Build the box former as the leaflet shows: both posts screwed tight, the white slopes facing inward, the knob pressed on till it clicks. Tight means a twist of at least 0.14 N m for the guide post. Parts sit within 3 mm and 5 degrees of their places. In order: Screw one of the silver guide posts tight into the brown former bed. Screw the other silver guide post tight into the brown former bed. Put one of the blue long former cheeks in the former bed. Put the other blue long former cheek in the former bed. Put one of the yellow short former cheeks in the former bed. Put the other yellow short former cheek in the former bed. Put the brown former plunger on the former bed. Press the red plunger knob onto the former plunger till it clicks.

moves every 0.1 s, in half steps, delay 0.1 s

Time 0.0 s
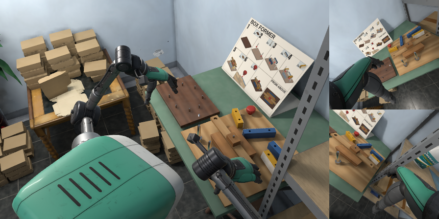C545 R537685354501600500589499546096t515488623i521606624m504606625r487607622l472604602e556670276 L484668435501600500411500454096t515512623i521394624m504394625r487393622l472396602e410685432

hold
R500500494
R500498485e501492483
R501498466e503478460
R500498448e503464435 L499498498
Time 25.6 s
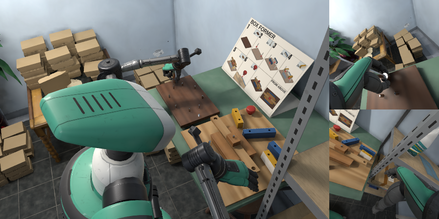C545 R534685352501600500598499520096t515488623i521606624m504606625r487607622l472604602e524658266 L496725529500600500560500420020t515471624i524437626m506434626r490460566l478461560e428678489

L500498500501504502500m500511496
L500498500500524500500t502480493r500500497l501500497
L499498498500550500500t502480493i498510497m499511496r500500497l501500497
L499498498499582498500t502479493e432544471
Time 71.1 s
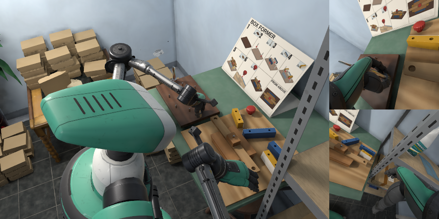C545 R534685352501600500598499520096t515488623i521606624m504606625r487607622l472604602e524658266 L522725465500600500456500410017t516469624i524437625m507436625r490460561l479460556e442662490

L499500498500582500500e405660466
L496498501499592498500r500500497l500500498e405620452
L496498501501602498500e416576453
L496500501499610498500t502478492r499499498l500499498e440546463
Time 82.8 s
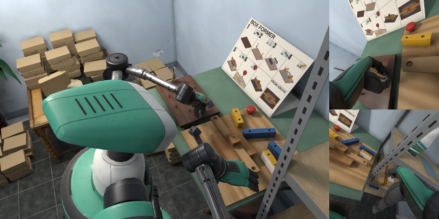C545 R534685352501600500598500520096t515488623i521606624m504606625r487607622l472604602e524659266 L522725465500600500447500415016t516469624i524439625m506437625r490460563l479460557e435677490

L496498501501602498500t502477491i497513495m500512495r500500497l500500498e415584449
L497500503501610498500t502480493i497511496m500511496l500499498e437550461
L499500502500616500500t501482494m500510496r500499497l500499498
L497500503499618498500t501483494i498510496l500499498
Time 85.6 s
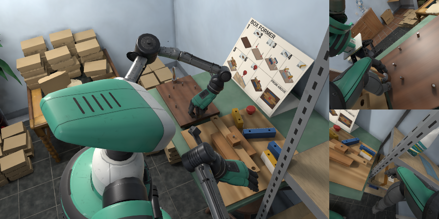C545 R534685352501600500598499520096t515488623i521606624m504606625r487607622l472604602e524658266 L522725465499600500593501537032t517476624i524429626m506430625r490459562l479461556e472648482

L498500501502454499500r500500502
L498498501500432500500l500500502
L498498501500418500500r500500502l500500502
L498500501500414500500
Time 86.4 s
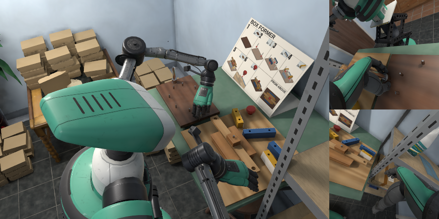C545 R534685352501600500598499520096t515488623i521606624m504606625r487607622l472604602e524658266 L522725465499600500536501593024t516473624i524435626m507434625r490459566l478461559e456654488

Lt501496498i499503498m499503498r500500499
L501500502500500500500t502484494i498508496m499508495r500500497l501500498
Lt504473489i498514494m499514493
L500498500500502500500t504472488i498515494m499515493r500500497l501500497
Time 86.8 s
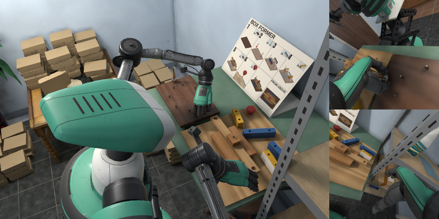C545 R534685352501600500598499520096t515488623i521606624m504606625r487607622l472604602e524658266 L522725465499600499528501596018t515470624i524438625m506437625r490459565l479461559e453656489

L500498500502516499500t504472489i497516495m500516493r500500497
L500498500500536500500l500500498
L500498500500558500500r500500497l500500498
L500498500500576500500t502472489i498516494l500500498
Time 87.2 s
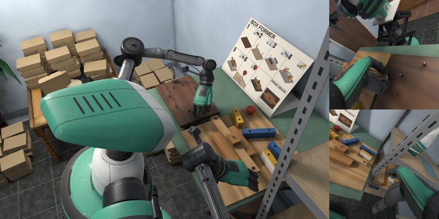C545 R534685352501600500598499520096t515488623i521606624m504606625r487607622l472604602e524658266 L522725465499600500538501592016t517469624i523439626m507437625r490459562l479461556e456654488

L501498502500586500500t499472489m499513494r500499497l500499498
L501498502500586500500e559474473
L499498504502572501500t491473489i497518493m499511495r500499497l500499498
L499498504502554501500
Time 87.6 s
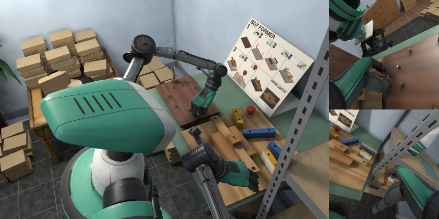C545 R534685352501600500598499520096t515488623i521606624m504606625r487607622l472604602e524658266 L522725464500600499580501560014t527468624i524437626m506441624r490459559l479460553e468650484

L499498504502532501500t485475489i497520493m500509496r500499498l500499498
Lt483476489
hold
Lt481476489i496518493m501508496r499499499
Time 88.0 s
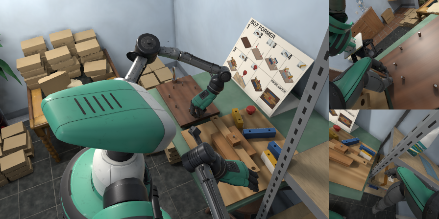C545 R534685352501600500598499520096t515488623i521606624m504606625r487607622l472604602e524658266 L522725464499600500592501538012t528466623i526438626m504442624r490458556l478459551e472648482

Lt480477489i495516493
Lt494488496i497508497m501504498
Lt503499500i501500500m500501500r501501500
Lt507499500i501500500m500499500
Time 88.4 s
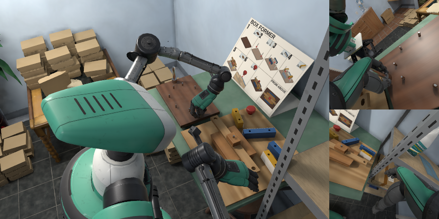C545 R534685352501600500598499520096t515488623i521606624m504606625r487607622l472604602e524658266 L522725465499600500592501538014t522468624i525436626m504442624r490457556l478458551e472648482

L497498505t505500500i501500500m500498500
Lt502501499i500499500m500497500
L499498502500500500500t501502500i500498500m500497500
L499500502t496508500i499491499m501490500r500501502l500501503
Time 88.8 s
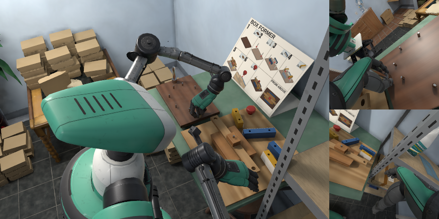C545 R534685352501600500598499520096t515488623i521606624m504606625r487607622l472604602e524658266 L522725465499600500593501537017t528469623i526435626m504439625r491458556l478458551e472648482

Lt492507501i498493499m501488500r499501506
Lt490506500m502489500r499501505l501503504
Lt492503501m502497501l501501504
Lt495501500i499500500r500499504l500500503
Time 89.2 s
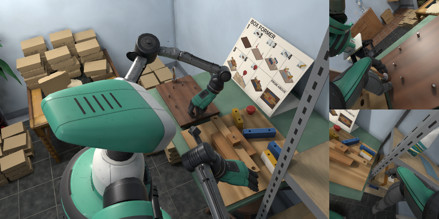C545 R534685352501600500598499520096t515488623i521606624m504606625r487607622l472604602e524658266 L522725465499600500593501537035t519477624i524428625m505427625r490459561l479461555e472648482

Lm500502500l500500503
L500494500r500500502
L498486501m500501500r500500502l500500502
L500470500r500501501
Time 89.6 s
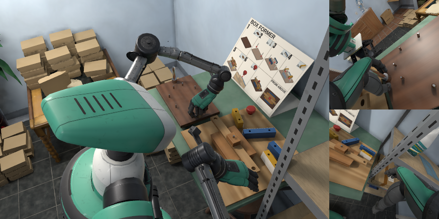C545 R534685352501600500598499520096t515488623i521606624m504606625r487607622l472604602e524658266 L522725465499600500593501537034t516477624i524428625m506428625r490459564l479461558e472648482

L500452500r500501501l500500501
L500430500
L502412499500498500500
L505400496500494500500
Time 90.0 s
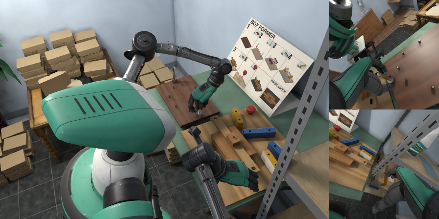C545 R534685352501600500598499520096t515488623i521606624m504606625r487607622l472604602e524658266 L522714465500600500593500538034t516477624i524428625m506429625r490460566l478461560e469645482

L510392493501488502500
L519396486501476502500
L530408479502462501500
L541434470503446503500
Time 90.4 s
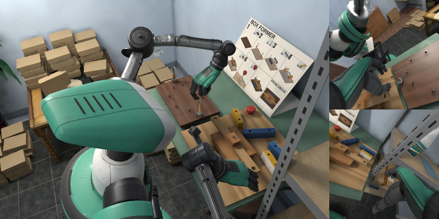C545 R534685352501600500598499520096t515488623i521606624m504606625r487607622l472604602e524658266 L525693463499600500587500548034t516477624i524428625m506429625r490460566l478461560e468639480

L553464460503430503500
L564492453503418503500
L569510451503410503500e518520503
L573518450502406506500e510536514
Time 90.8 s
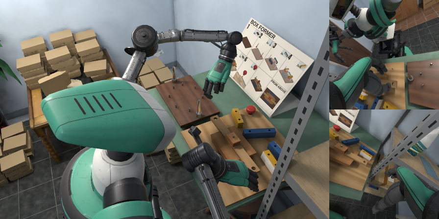C545 R534685352501600500598499520096t515488623i521606624m504606625r487607622l472604602e524658266 L536686455496600502554500584034t516477624i523428625m506429625r490460566l478461560e472636476

L573522450501404504500e504544522
L573522448501404504500e497530518
L571522449499404502500e492522515
L570522447499404502500e491506507
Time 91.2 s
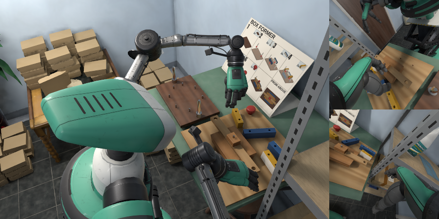C545 R534685352501600500598499520096t515488623i521606624m504606625r487607622l472604602e524658266 L551690445491600499492500600034t516477624i523428625m506429625r490460566l478461560e474642478

L571522449499404502500
L573520448498404501500
L571520449496404501500e506472484
L569518450496406501500e515464471
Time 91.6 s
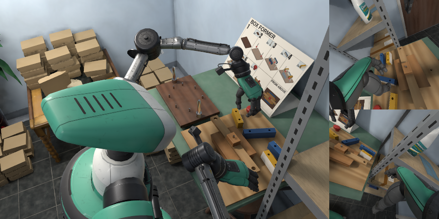C545 R534685352501600500598499520096t515488623i521606624m504606625r487607622l472604602e524658266 L563694436490599493439499579034t516477624i523428625m506429625r490460566l478461560e474641478

L569516450496408499500e527452455
L565516451498414499500e535434432
L557512457498424499500e537436425
L547514462498432499500e542476449
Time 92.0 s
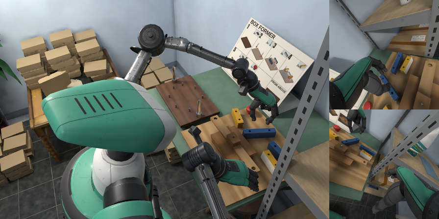C545 R534685352501600500598499520096t515488623i521606624m504606625r487607622l472604602e524658266 L578698425496599485402499521034t516477624i523428625m506429625r490460566l478461560e479631469

L544522465498436499500e548526480
L549532466497434497500e562566499
L546548471499440496500e568590504
L537558477499454496500e559596504
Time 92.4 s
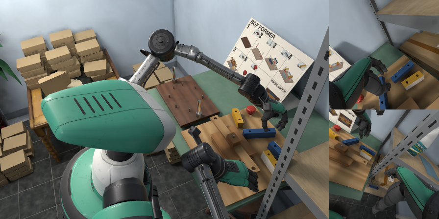C545 R534685352501600500598499520096t515488623i521606624m504606625r487607622l472604602e524659266 L586702418501599483402498482034t516477624i523428625m506429625r490460566l478461560e489634463

L521570486499472498500e545586504
L508570492e524562504
L501556498e511536503
L500534500499500498500e505520503
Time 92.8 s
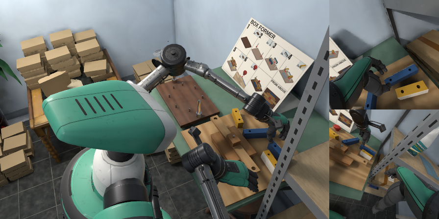C545 R534685352501600500598499520096t515488623i521606624m504606625r487607622l472604602e524659266 L592716415506598483408499460034t516477624i523428625m506429625r490460566l478461560e498650463

L498518499
hold
L500502500
hold
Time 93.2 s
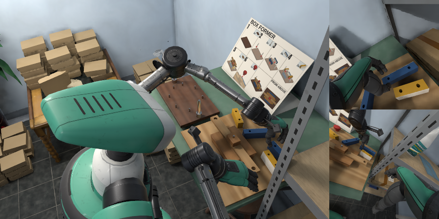C545 R534685352501600500598499520096t515488623i521606624m504606625r487607622l472604602e524658266 L592719415507598483408500460034t516477624i523428625m506429625r490460566l478461560e499653463

hold
L498506501
L498514501
L500526500
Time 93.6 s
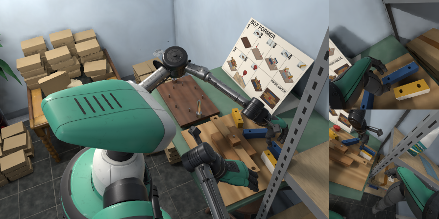C545 R534685352501600500598499520096t515488623i521606624m504606625r487607622l472604602e524658266 L592720415507598483408500460034t516477624i523428625m506429625r490460566l478461560e499653464

L500530500e504520501
L500528500e504520501
L499518502e502514501
hold
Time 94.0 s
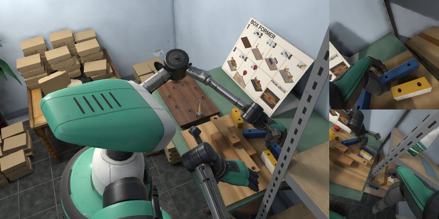C545 R534685352501600500598499520096t515488623i521606624m504606625r487607622l472604602e524658266 L592726415507598483408500460034t516477624i523428625m506429625r490460566l478461560e499656464

L500502500
hold
Lt499498500i500503500m500503500
Lt499496500i500505500m500505500
L500500500m500505500
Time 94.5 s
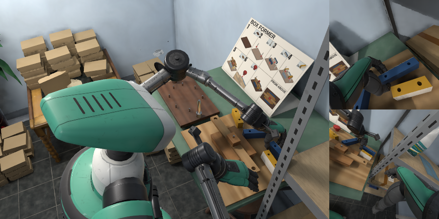C545 R534685352501600500598499520096t515488623i521606624m504606625r487607622l472604602e524658266 L592727415507598483408500460034t516477624i523428625m506429625r490460566l478461560e500657464

Lt500496500i500505500m500505500
Lt500497500i500505500m500504500
Lt500501500i501500500m500501500
Lt501489497i499504498m500505497r500500499l501500499
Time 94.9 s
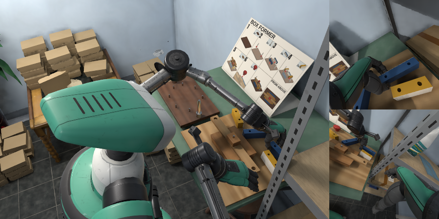C545 R534685352501600500598499520096t515488623i521606624m504606625r487607622l472604602e524658266 L592727415507598483408500460024t515474624i524435626m506435626r490460566l478461560e500657464

Lt502477493i498509497m499510495r500500497l501500497
Lt503470489i498513496m499514494
Li499513496r500500497l501500497
Lt503472489i499515495m500515494r500500497l500500498
L501490502l500500498
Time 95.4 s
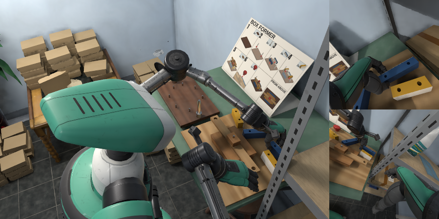C545 R534685352501600500598499520096t515488623i521606624m504606625r487607622l472604602e524658266 L592727415507598483408500460021t515471624i523435625m506435625r490460563l479461557e500657464

L501480502t503474490i498514496r500500497l500500498
L500464500t503476491i498512496m498514494l500499498
L499456498t502478493i498511497m498512496r500499497l500499498
L499456498t502480494i498510497m499511496l500499498
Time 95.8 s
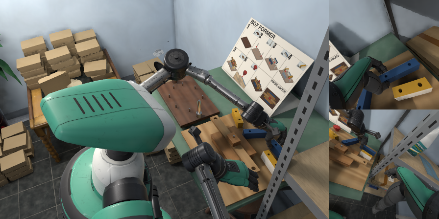C545 R534685352501600500598499520096t515488623i521606624m504606625r487607622l472604602e524658266 L592725416507598483408500460021t515471624i524436625m507435625r490460560l479461554e499656464

L500468500t502482494i498509497m500510496l500499498
L500482500t502483494m500510496r500499499
Lt502484495i499508497m499509496l500499499
Lt502483495r500499499
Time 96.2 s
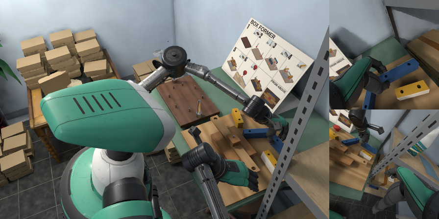C545 R534685352501600500598499520096t515488623i521606624m504606625r487607622l472604602e524658266 L592717415507598483408500460021t515471624i523435625m506435625r490459557l478459552e498653464

Lt502479493i499510497m499511496r499499499
Lt502476492i499511497m500512496r499499499
L495496504t502475491i499512496m500512495r500499499
L486490510t502474491m500513495
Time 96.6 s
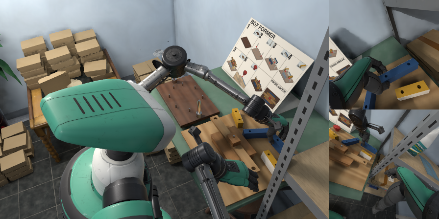C545 R534685352501600500598499520096t515488623i521606624m504606625r487607622l472604602e524658266 L592717415507598483408500460021t515472624i524436625m506436625r490458556l478458551e498653464

L471480523t502476491
L453472538
L433462556t502477493i498510497m499511496e430496561
L416458571498502499500t502479493
